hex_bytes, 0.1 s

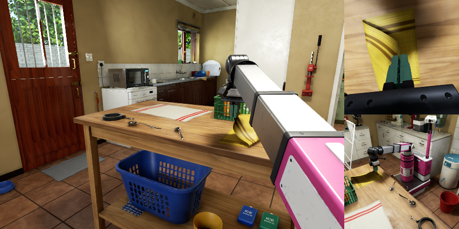R 238 185 778, 0 100 0, -85 0 52, 2. Camera 1186, 0 23 97, 100 1 0

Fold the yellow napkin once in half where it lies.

8BD8458A1800800800FC2
